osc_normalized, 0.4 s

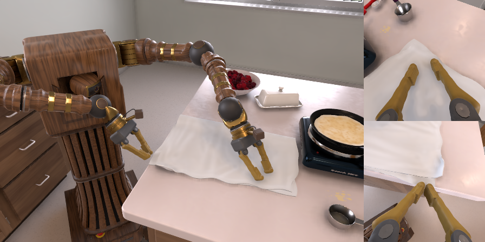R 498 134 931, 50 50 -71, 71 -71 0, 1. L 723 417 938, 70 17 -69, 24 -97 0, 30. Camera 1116 -41 1514, -73 35 -58, 43 90 1

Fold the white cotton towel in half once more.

[-0.130, -0.386, 0.298, -0.244, 0.193, 0.138, 0.66, -0.231, -0.131, 0.344, -0.070, 0.016, 0.156, 0.26]
